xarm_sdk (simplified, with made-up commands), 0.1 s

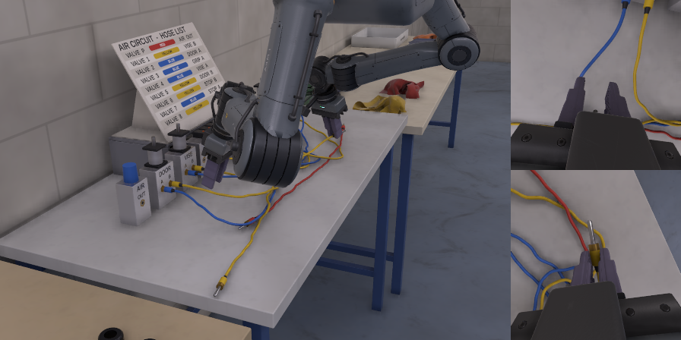R 205 -418 88, -12 -33 -93, -95 32 1, 13. L 349 71 113, 34 0 -94, 0 -100 0, 30. Base. Camera -253 1106 625, 40 -83 -38, -91 -42 -3
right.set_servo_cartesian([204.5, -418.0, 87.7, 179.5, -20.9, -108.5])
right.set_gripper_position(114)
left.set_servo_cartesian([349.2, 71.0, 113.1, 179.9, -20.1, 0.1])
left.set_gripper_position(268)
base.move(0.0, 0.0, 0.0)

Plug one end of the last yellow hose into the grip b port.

right.set_servo_cartesian([223.3, -431.8, 98.7, 179.0, -21.2, -98.9])
right.set_gripper_position(0)
left.set_servo_cartesian([349.0, 71.2, 113.1, 179.9, -20.0, 0.1])
